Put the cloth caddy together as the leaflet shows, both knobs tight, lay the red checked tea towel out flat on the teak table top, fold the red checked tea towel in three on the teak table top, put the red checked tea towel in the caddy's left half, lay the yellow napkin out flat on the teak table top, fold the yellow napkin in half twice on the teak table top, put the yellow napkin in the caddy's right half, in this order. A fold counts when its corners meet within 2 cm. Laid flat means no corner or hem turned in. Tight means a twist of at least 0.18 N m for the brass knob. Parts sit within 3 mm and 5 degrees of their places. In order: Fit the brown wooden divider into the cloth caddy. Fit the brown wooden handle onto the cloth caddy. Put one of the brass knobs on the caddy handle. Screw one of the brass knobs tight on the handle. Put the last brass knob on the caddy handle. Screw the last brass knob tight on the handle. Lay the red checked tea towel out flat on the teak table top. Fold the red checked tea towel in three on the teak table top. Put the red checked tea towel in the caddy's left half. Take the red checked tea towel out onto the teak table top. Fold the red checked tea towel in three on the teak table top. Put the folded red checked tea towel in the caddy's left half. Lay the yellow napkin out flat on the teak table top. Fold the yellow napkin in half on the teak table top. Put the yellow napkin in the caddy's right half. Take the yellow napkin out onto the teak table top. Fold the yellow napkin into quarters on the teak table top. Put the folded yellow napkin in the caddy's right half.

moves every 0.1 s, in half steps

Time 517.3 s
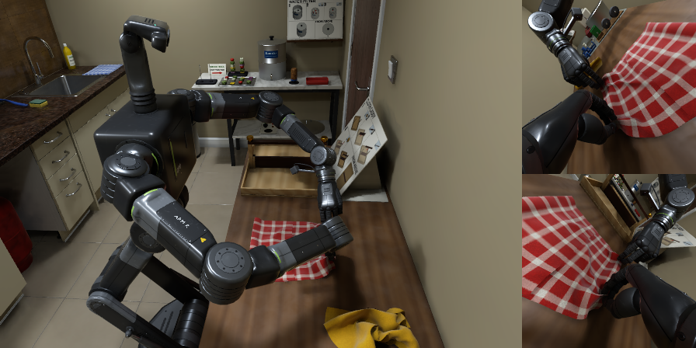C533 R542694444516599504502496600000t516543622i524556625m506555624r490543556l478542551e473633375 L546693480517598494509505600000t516459623i524444625m507446625r490457556l478458551e499623568

Rt501510496i498493497m500494497
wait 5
L497498501
R496496500501500498500 L497498501501500498500
R493490501500500496500 L492494503500500496500
R488484501500500491500 L486488502500498491500
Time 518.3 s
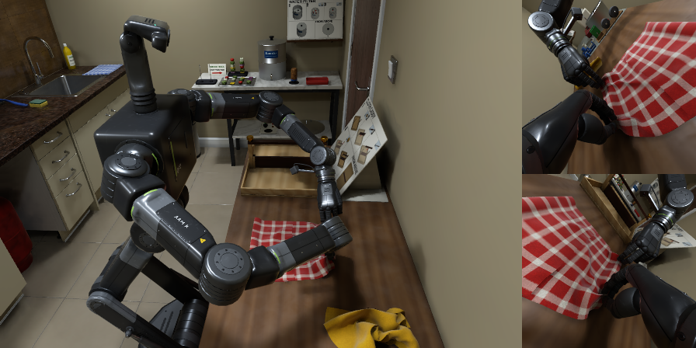C533 R541694444517598504502495600000t516543622i524556625m507555624r490543556l478542551e473633374 L545693481518598494509505600000t516459623i524444625m507446625r490457556l478458551e499623568

R484478501499502488500 L478482504500498487500e496472521
R477476501500502487500 L473476504499498484500
R472472501500502482500 L469474504498498483500
R470470502500500482500 L467472503499498481500
R469470504501500480500e475480466 L465472502499498479500
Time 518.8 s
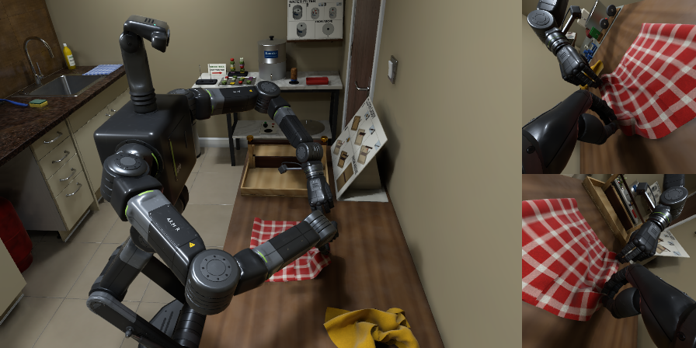C533 R537688445530595504503495600000t516543622i524556625m507555624r490543556l478542551e467630367 L540688482531595494507504600000t516459623i524444625m507446625r490457556l478458551e497615575

R467472503499502479500 L463474501497498480500e493462519
R467472503499502479500 L461476502497500480500
R466470505499502479500 L462474503497500480500
R464476504499500479500 L462478503499498479500
R462478503499502479500 L464478504498498478500
